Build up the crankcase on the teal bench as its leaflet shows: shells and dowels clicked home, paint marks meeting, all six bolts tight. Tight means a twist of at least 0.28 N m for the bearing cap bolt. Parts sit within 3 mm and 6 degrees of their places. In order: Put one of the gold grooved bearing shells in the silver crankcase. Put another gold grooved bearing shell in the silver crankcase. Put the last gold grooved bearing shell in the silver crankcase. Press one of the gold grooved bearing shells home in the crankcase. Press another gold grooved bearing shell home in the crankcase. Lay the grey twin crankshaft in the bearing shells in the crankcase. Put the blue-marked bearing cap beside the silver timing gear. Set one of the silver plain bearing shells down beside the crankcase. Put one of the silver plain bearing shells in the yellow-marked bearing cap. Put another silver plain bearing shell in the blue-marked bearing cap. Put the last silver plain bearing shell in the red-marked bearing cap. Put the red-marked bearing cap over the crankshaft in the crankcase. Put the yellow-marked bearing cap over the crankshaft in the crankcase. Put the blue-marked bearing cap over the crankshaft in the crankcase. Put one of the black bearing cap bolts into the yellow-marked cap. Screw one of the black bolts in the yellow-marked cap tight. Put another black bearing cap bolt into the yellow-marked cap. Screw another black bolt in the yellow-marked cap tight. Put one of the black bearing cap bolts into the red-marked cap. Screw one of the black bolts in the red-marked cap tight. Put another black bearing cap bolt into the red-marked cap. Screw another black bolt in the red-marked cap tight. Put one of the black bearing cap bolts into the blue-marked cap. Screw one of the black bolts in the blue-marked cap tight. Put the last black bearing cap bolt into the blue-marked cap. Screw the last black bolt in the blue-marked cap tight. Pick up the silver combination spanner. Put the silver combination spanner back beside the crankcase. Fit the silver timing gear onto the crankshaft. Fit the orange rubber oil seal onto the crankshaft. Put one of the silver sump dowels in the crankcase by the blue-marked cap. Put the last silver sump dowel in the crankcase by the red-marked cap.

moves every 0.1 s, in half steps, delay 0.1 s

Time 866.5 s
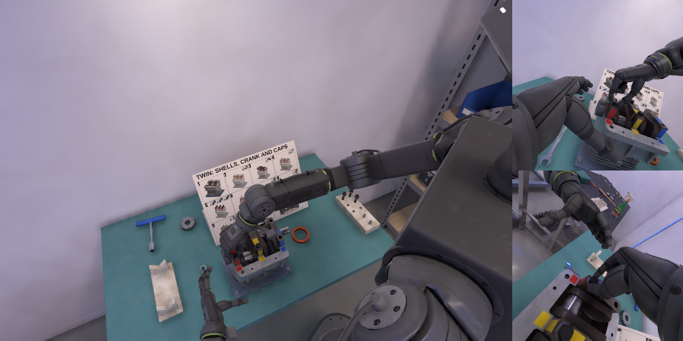C546 R472688346501600500413500451004t512529604i513553605m506537554r492535548l482534544e562640382 L468687324550535579578520441081t512525595i518396595m503396596r490396593l476399575e473618234

R502498500500540500500t502513496i502489497
R502498500500540500500t503514495i502488496
R502498500502542500500
R502498500502542500500
R502498500502542500500
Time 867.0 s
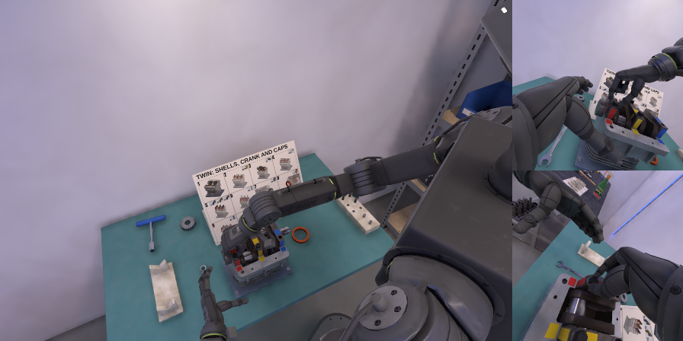C546 R472688346500600499403500477002t512530604i513552605m506538553r492536547l482535543e565644378 L468687324550535579578520441081t512525595i518396595m503396596r490396593l476399575e473618234

R502498500500540502500
R502498500500540502500
R502498502500540502500
R502498502502542500500
R502498500502542500500t506514496i501490497
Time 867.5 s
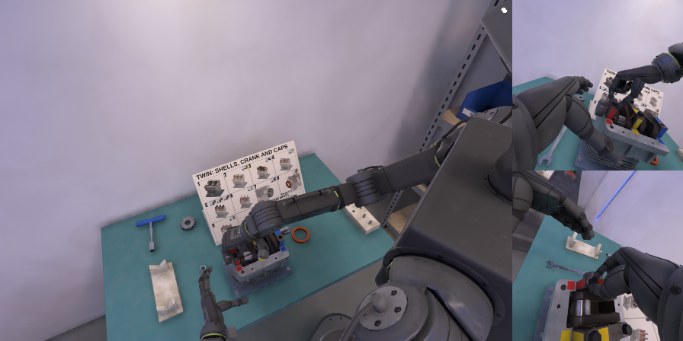C546 R472688346500600499400500509002t510530604i513551605m506538553r492536547l482535543e566647372 L468687324550535579578520441081t512525595i518396595m503396596r490396593l476399575e473618234

R504498500500534500500t506512496i501491497
R504498500500522500500t507513496i501490497
hold
hold
hold
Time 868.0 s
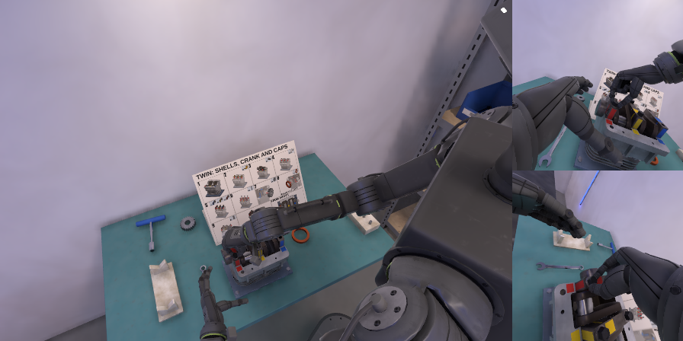C546 R472688347500600500405500530002t511530604i513551605m506538553r492536547l482535543e565649367 L468687324550535579578520441081t512525595i518396595m503396596r490396593l476399575e472618234

hold
R502498498500500500500t504510497i501493498
Rt501503499i500498499
Rt500499500i500501500
Rt500499500i500501500
Rt501498500i500502500
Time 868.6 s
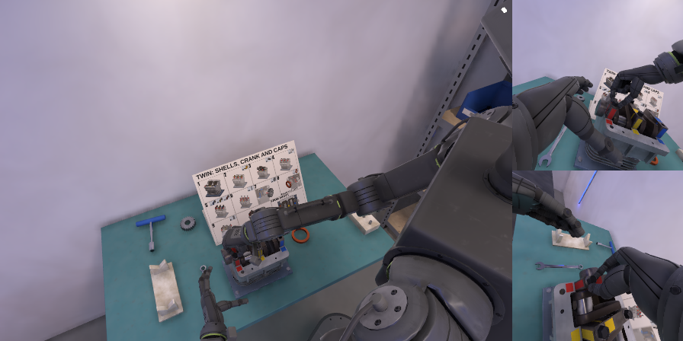C546 R472688347500600500405500531003t511529604i513552605m506538553r492536547l482535543e565649367 L468687324550535579578520441081t512525595i518396595m503396596r490396593l476399575e473618234

Rt501498500i500502500
Rt501497500i500503500
hold
Rt500496500i500501500m500499502r500500501l500500501
Rm500499505r500498503l500499503
Rr500498505l501497504
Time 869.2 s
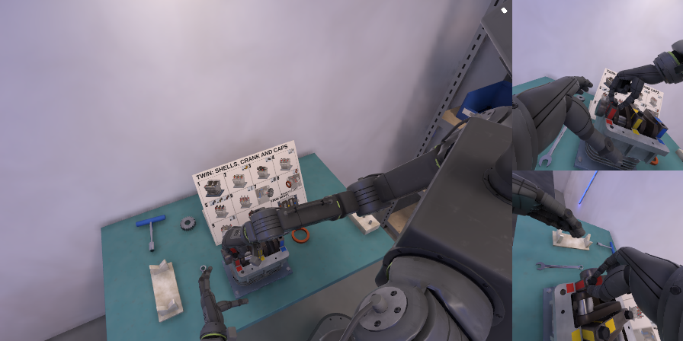C546 R472688347500600500405500531009t512525604i513556605m506538553r492536547l481535543e565649367 L468687324550535579578520441081t512525595i518396595m503396596r490396593l476399575e472618234

Rr500499503l500499503
Rt501499500m499500502r500500502
Rr500500502l500500501
Rm500500502r500499504l501499503
Rm500500502
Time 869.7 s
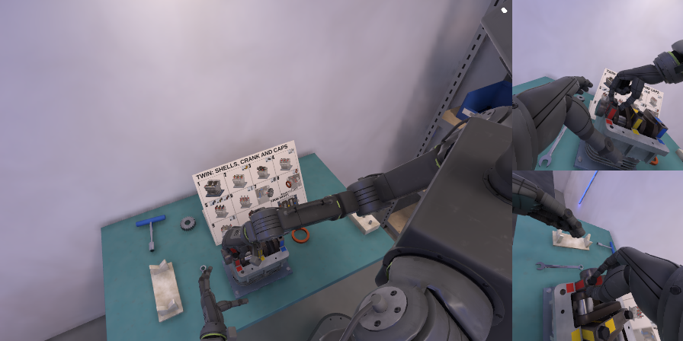C546 R472688347500600500405500531011t513523604i513556605m505537559r492534552l481534547e565649367 L468687324550535579578520441081t512525595i518396595m503396596r490396593l476399575e473618234

hold
Rm500500502l500500501
hold
Rm500500502
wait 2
R504500500500486500500
R504500500500462500500
R504498500500438500500
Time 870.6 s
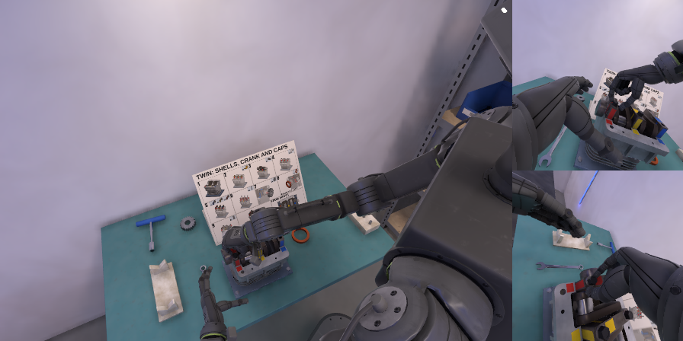C546 R472688347500600500404500529011t513522604i513556605m505537562r492533555l482533550e565649367 L468687324550535579578520441081t512525595i518396595m503396596r490396593l476399575e473618234

R506498502500426500500
R506498502498420500500i500501500
R506498502498418500500
R504498502498420502500
R504496502498422502500
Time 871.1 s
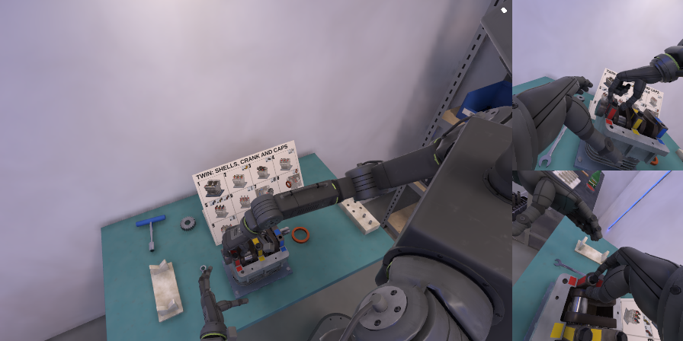C546 R473688347501600501402501480011t513522604i513557605m505537563r492533555l482533550e565644377 L468687324550535579578520441081t512525595i518396595m503396596r490396593l476399575e472618234

R504496502498422502500i500499500
R504496502498432500500
R504496500498454500500
Ri500497500
hold
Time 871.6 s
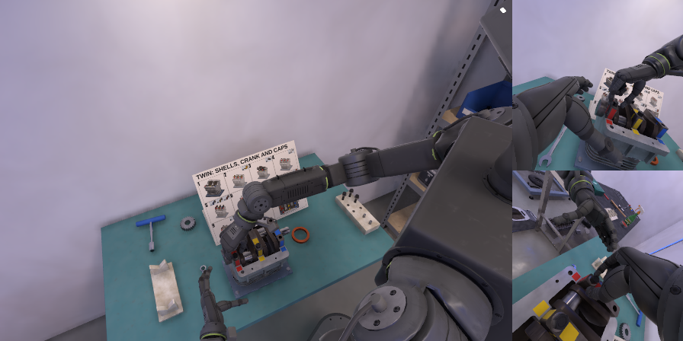C546 R473688347500600501422501438012t513523604i513558605m505537563r492533555l482533550e560637383 L468687324550535579578520441081t512525595i518396595m503396596r490396593l476399575e473618234

hold
hold
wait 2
Rt500504500
Ri500499500
Rt500504500
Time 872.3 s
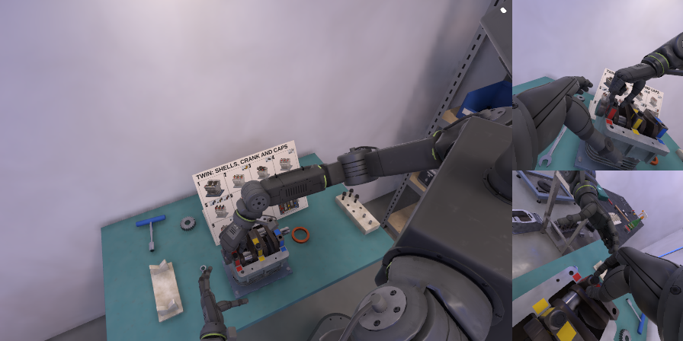C546 R473688347500600500426500433010t513524604i513557606m505537563r492533555l482533550e560637383 L468687324550535579578520441081t512525595i518396595m503396596r490396593l476399575e473618234

Rt500504500
Rt500504500
Rt500504500
Rt500504500
Rt500504500
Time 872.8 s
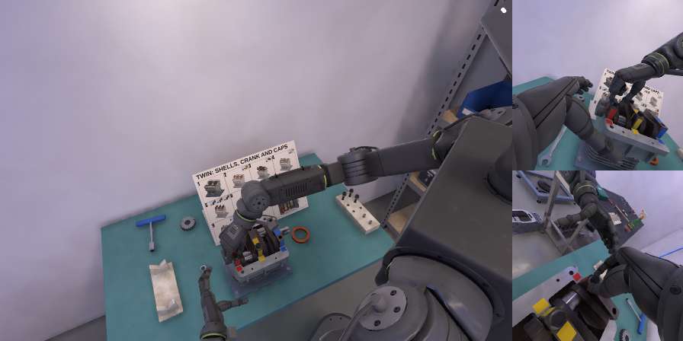C546 R473688347500600500426500433004t513530604i513557606m505537563r492533555l482533550e560637383 L468687324550535579578520441081t512525595i518396595m503396596r490396593l476399575e473618234

Rt500504500
Rt500503499i501494499m500500499
Rt500505498i501491498m500500497r500500498l500500498
hold
Rt500506498i501491498m500500497r500500497
Rm500500497l501500498
Rt500507498i501491498r500500498
Rm500500497r500500498l501500498
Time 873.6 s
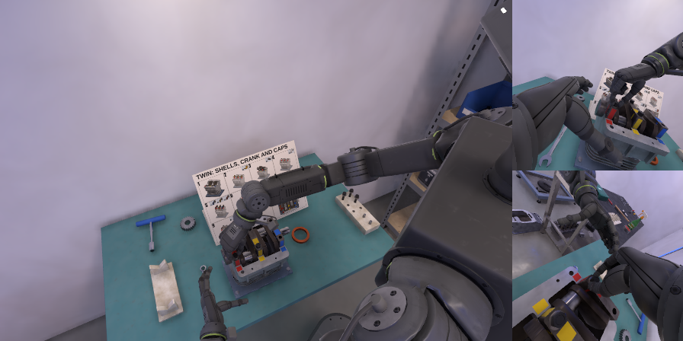C546 R473688346500600500426500433002t513532604i513555606m505537558r492533552l483533547e560637383 L468687324550535579578520441081t512525595i518396595m503396596r490396593l476399575e473618234

Rr500500498l500500498
Rt500508497i501490497m500500498r500500498
Rm500501498l500501499
Rr499501498l500501499
Rt500509497i501489497m500501498l500501499
Rt501511496i502487496l500501499
Rt501512496i502486496r500501499l500501499
Rt501513495i502485495
Rr500501499l500501499
R504500500r500501499
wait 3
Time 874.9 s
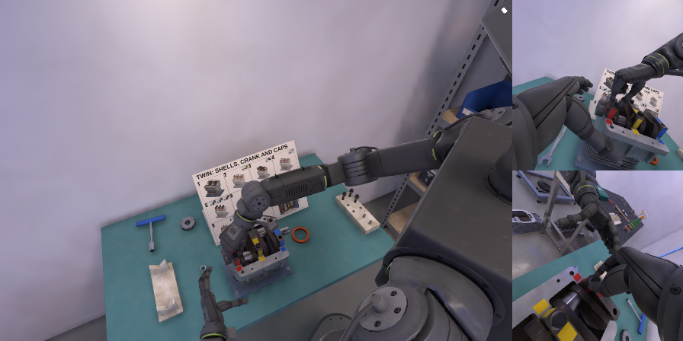C546 R473688346500600500426500433001t514533604i513554605m506538553r492536547l482535543e560637383 L468687324550535579578520441081t512525595i518396595m503396596r490396593l476399575e473618234

R502498502500510500500
R502498500500534500500
R502498500500558500500
R502498500500572500500
R502498502500578502500
R502498502500582502500
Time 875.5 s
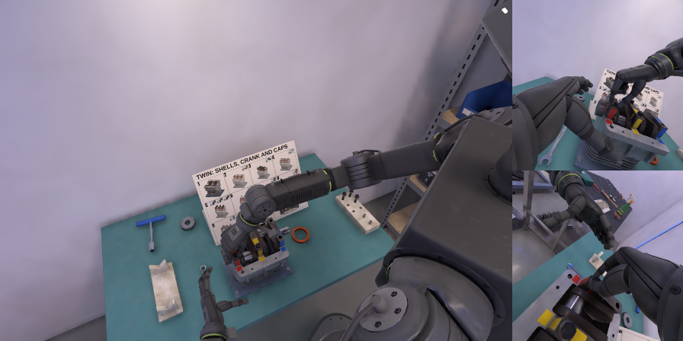C546 R473688346501600500411501454000t514533604i513553605m506538553r492536547l482535543e563640382 L468687324550535579578520441081t512525595i518396595m503396596r490396593l476399575e473618234

R500498502502582502500
R500498504502584500500
R498498504502584500500
R500500506502574502500
R500500506502550502500
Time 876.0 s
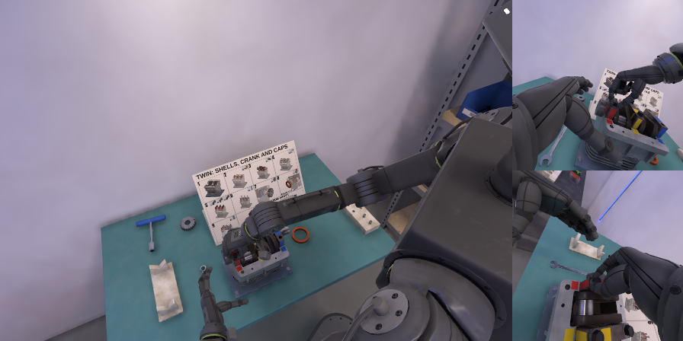C546 R472688344501600499400501509000t510532604i514552605m506538553r492536547l482535543e566647371 L468687324550535579578520441081t512525595i518396595m503396596r490396593l476399575e472619234

R504500506t505512496i501490497r500501500
Rt504513496i501489497
Rt504514495
Ri501488496
R502498500500500500500t503512496i502489496
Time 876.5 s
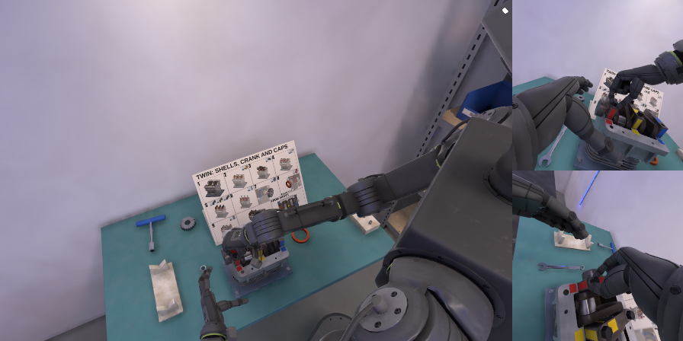C546 R472688345500600500405500530001t511531604i513553605m506538553r492536547l482535543e565649366 L468687324550535579578520441081t512525595i518396595m503396596r490396593l476399575e472619234

Rt501505499i500495499
Rt500499500i500501500
Rt500499500
Rt500499500i500502500
Rt501498500i500502500
Rt501496500i500504500
R504498500i500503500
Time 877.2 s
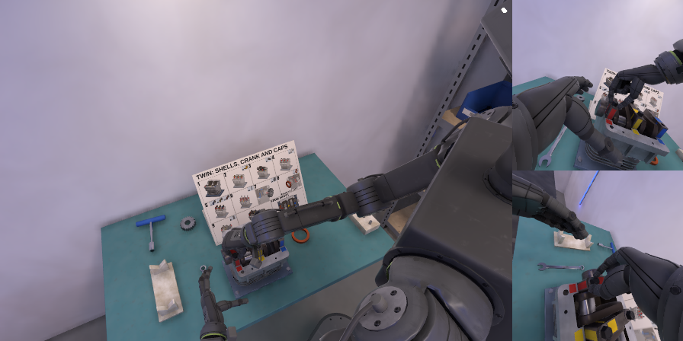C546 R472688345500600500405500530006t511528605i513556605m506538553r492536547l482535543e565649366 L468687324550535579578520441081t512525595i518396595m503396596r490396593l476399575e472618234

Rt501495500i499500500m500499503r500500501l500499501
Rm500499506r500498505l500498504
Rm500498506r500499503l500499503
Rt501499500r500498505l501499504
Rm500499503r500499504l501499503
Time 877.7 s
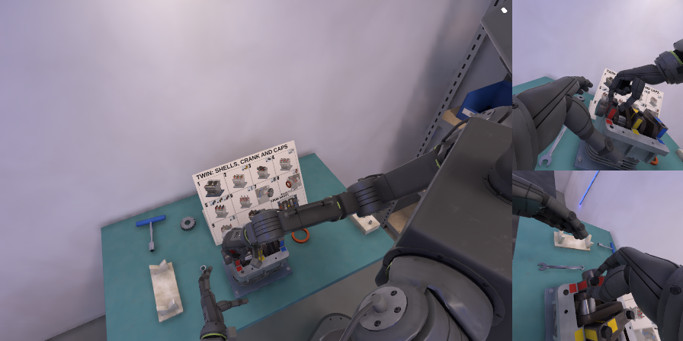C546 R472688345500600500405500530011t512523604i513557605m506536559r492535551l482534546e565649366 L468687324550535579578520441081t512525595i518396595m503396596r490396593l476399575e473618234

Rm500500502r500499504l501499503
hold
Rm500501501l500500501
hold
Rm500501501
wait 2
R502500500500490500500
R502500502500466500500
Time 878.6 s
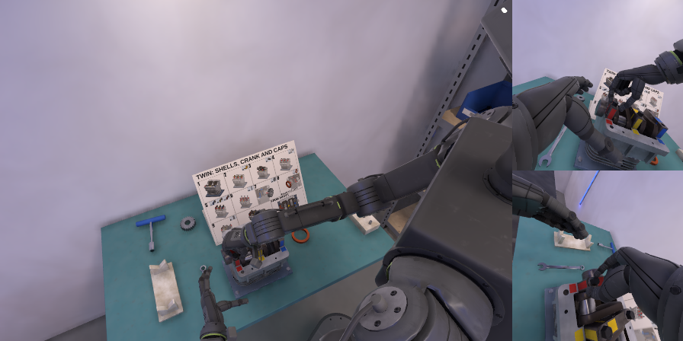C546 R472688345500600500405500530011t512523604i513557605m506537562r492534555l482533550e565649366 L468687324550535579578520441081t512525595i518396595m503396596r490396593l476399575e473618234

R502500504500442500500
R502498506500428500500
R500498504498422500500
R500498504498420502500
R500496504498422502500
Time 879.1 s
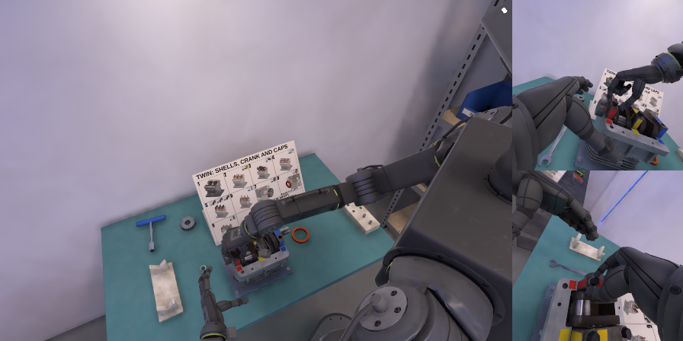C546 R472688346501600501400501494011t513523604i512557605m506537562r492534555l482533550e565646374 L468687324550535579578520441081t512525595i518396595m503396596r490396593l476399575e472618234

R500496502498422502500
R502496502498424500500
R502496502498428500500
R502496502498448500500
hold
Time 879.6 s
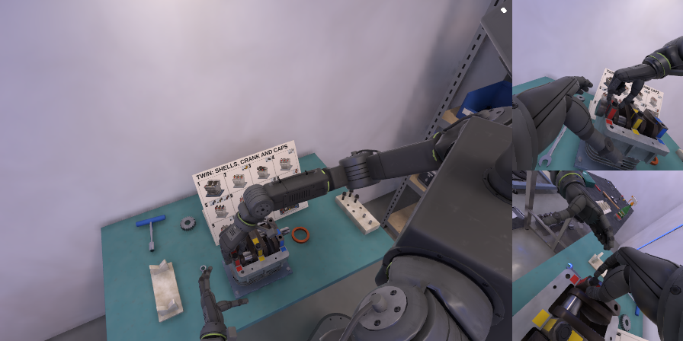C546 R472688346501600500418501443011t513523604i512557605m506537562r492534555l482533550e560638382 L468687324550535579578520441081t512525595i518396595m503396596r490396593l476399575e473618234

R502498502
R504498502500496500500
hold
hold
hold
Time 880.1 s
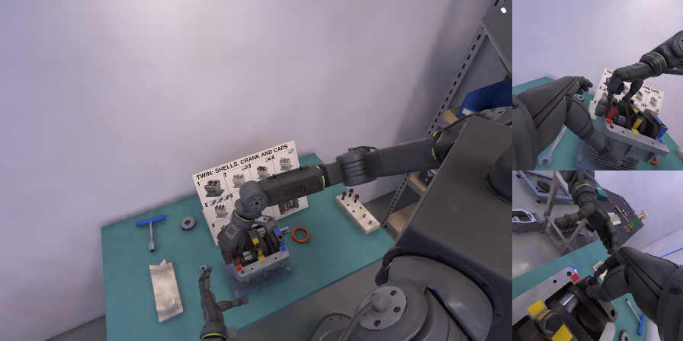C546 R471688346500600500426500433011t513523604i512557605m506537562r492534555l482533550e558636383 L468687324550535579578520441081t512525595i518396595m503396596r490396593l476399575e473618234

Rt500503500i500497500
Rt500505500i500495500
Ri501494500
Rt500505500i501494500
Rt500504500i500499500
Rt500501500i500496499
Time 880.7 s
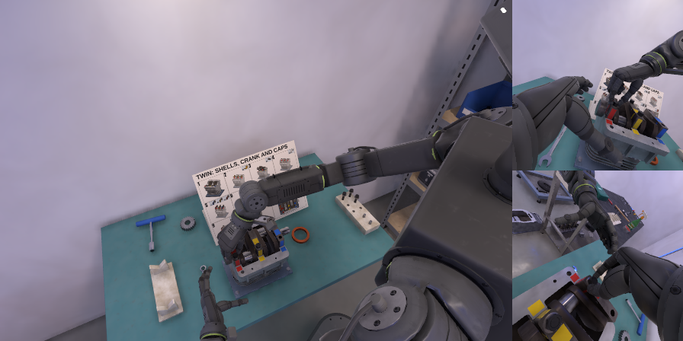C546 R471688346500600500426500433004t513527605i513552606m506537562r492534555l482533550e558636383 L468687324550535579578520441081t512525595i518396595m503396596r490396593l476399575e473618234

Rt501506498i501491497r500500499
Rt501510496i502486495m500500497r500500497l500500498
Rt501511496
Rl501500498
Rt501506498i501491497m500500497r500500498l501500498
Rt501505499i501493498r500500498
Ri501492498m500500497r500500498l500500498
Rt501507498i502490497m500500497r500501498
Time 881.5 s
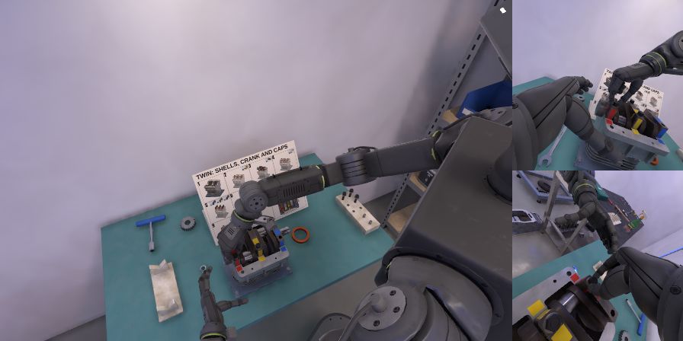C546 R471688346500600500426500433003t512528604i513552606m506537557r492534551l483533546e558636383 L468687324550535579578520441081t512525595i518396595m503396596r490396593l476399575e473618234

Rt501508498l500500498
Rm500500498r500501498
Rt501508497i501489496m500501498l500501499
Rt501509497l500501499
Ri501488496r499501499
R504498500t501511497i502487496l500501499
hold
Rr500501499
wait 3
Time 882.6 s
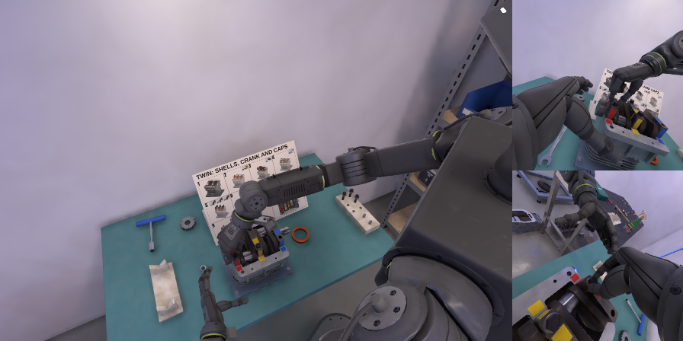C546 R471688346500600500426500433003t512529604i513551606m506538553r492536547l482535543e558636383 L468687324550535579578520441081t512525595i518396595m503396596r490396593l476399575e473618234

hold
R504498500500514500500
R504498500500538500500
R504500500500562500500
R504498500500574502500t503512496i503486495
R504498500500580502500
R504498500500582502500i502486495
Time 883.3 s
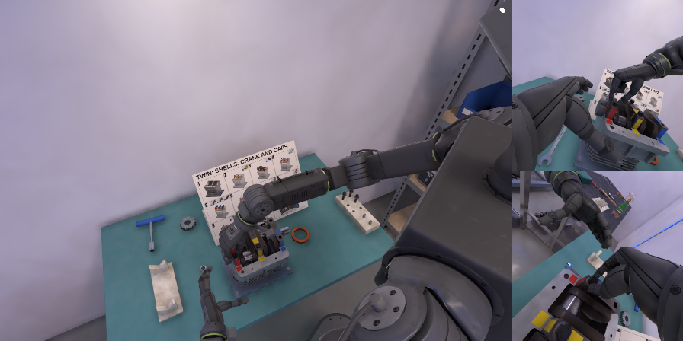C546 R471688347501600500411501455002t511529604i513551606m506538553r492536547l482535543e562640382 L468687324551535579578520441081t512525595i518396595m503396596r490396593l476399575e473618234

R504498498500582502500
R504498498500582502500
R504498498500582502500
R504498498500570500500
hold
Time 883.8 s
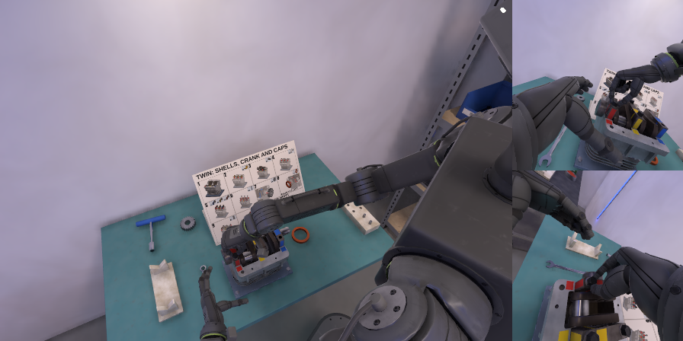C546 R471688347500600499400500505001t508530603i513549605m506538553r492536547l482535543e565647372 L468687324550535579578520441081t512525595i518396595m503396596r490396593l476399575e473618234

R504498498502522500500
Rt506510497i502487496
R504498492
hold
hold
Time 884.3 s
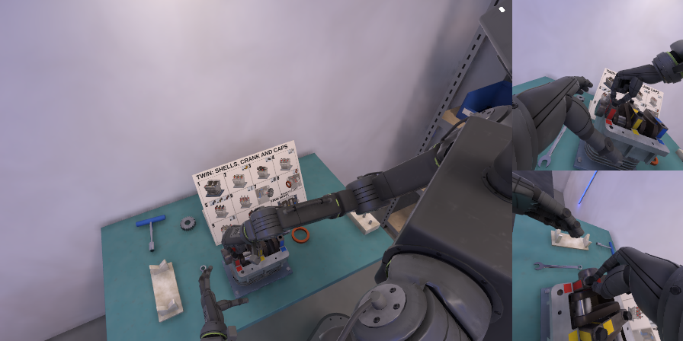C546 R472688348500600500405500531000t508535602i514546605m506538553r492536547l482535543e565648367 L468687325551536579578520441081t512525595i518396595m503396596r490396593l476399575e473618234

R502498498500500500500t505507498
Rt505502499i501494497m500500502r500500501l500500501
Rt505494501i500503499m500499503r500497503l500499502
R504498496t504488503i499510501m499499508r500498507l501498506
Rt504487503i499510501m499499504l500499504
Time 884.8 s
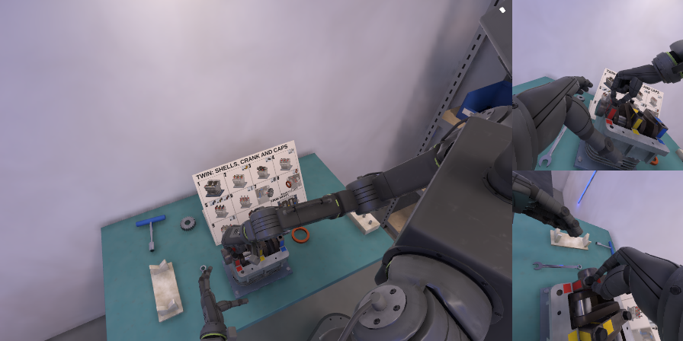C546 R471688348500600501405500531000t509533602i514547604m506537555r492534549l482534544e565648367 L468687324550535579578520441081t512525595i518396595m503396596r490396593l476399575e473618234

Rt505489502i499508501r500500504
Rt502495500m500500502l500500501
Rt501499500i500501500m500500502r500500502l500500502
Rt500501500r500500501
Ri500499500m500500502
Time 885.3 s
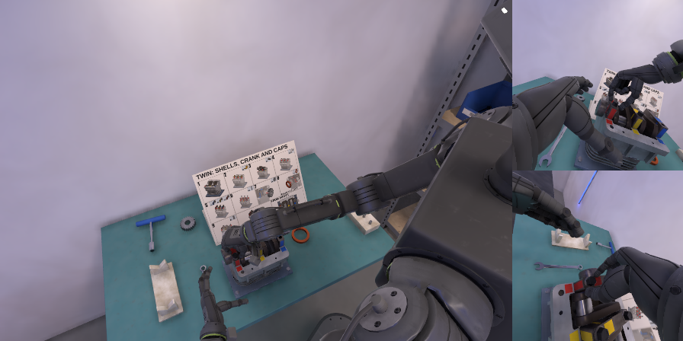C546 R472688347500600500405500531013t513521605i513557605m505537561r492534555l482533549e565649367 L468687324550535579578520441081t512525595i518396595m503396596r490396593l476399575e473618234

Rt499501500
hold
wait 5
R504498500500486500500
R504498500500462500500
R506498500500438500500
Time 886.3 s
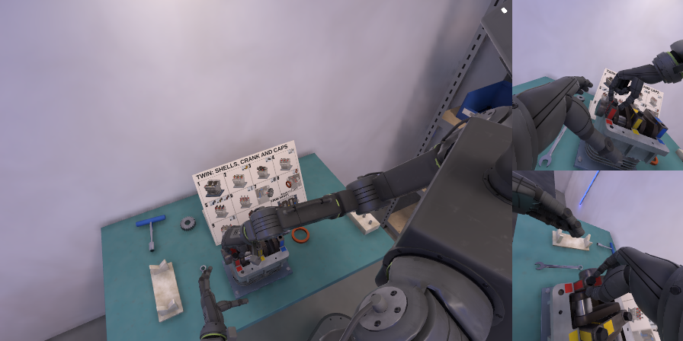C546 R472688347500600500404500527011t513522605i513556605m505536562r492534555l482533550e565648368 L468687324550535579578520441081t512525595i518396595m503396596r490396593l476399575e472618234

R508500500500426500500
R508498502500420502500
R508498502498418502500
R506498502498420500500
R504498502498422500500
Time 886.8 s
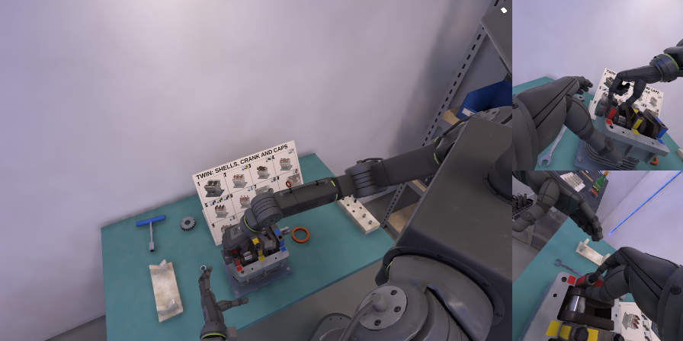C546 R473688347500600501403500475012t512522605i513557605m505536562r492534555l482533550e565644378 L468687324550535579578520441081t512525595i518396595m503396596r490396593l476399575e472618234

R504498502498422500500
R504496502498432500500
R504496500498454500500
Ri500497500
Ri500497499
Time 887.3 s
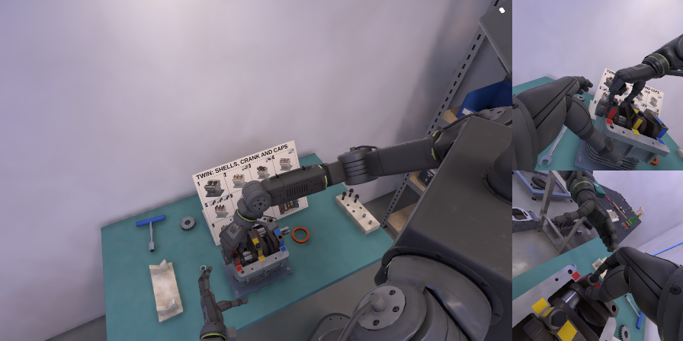C546 R472688347500600500424500434012t512522605i512558606m505537562r492534555l482533550e560637384 L468687324550535579578520441081t512525595i518396595m503396596r490396593l476399575e473618234

Ri500496499
R506498500
hold
hold
Ri501496499
Ri501495499
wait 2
Rt500505500i500499500
hold
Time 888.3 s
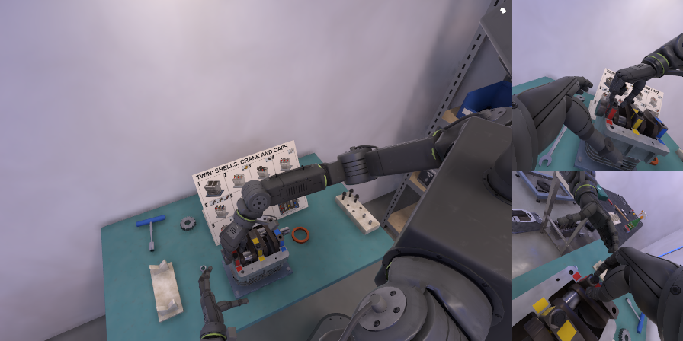C546 R473688347500600500426500433012t512522605i513557605m505537562r492534555l482533550e560637384 L468687324550535579578520441081t512525595i518396595m503396596r490396593l476399575e473618234

Rt500506500i500499500
Rt500505500i500499500
R502500500t500505500
Rt500505500
Rt500505500
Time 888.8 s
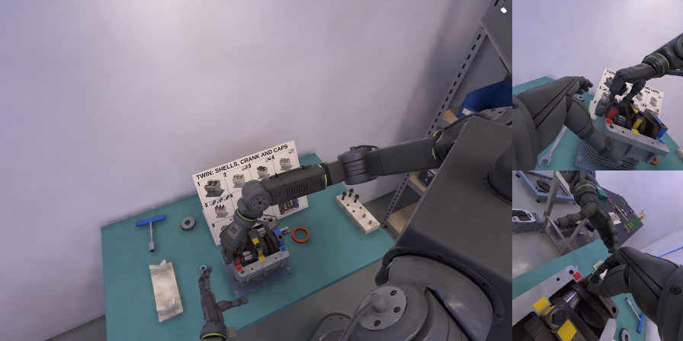C546 R473688347500600500426500433005t513530605i513558606m505537562r492534555l482533550e560637384 L468687324550535579578520441081t512525595i518396595m503396596r490396593l476399575e473618234

Rt500505500
Rt500504499i500495499
Rt501508496i501489497m500500498r500500498l501500499
Rt502513494i502485496m500500497l501500498
Ri502485496r500500497
Rm500500497l500500498
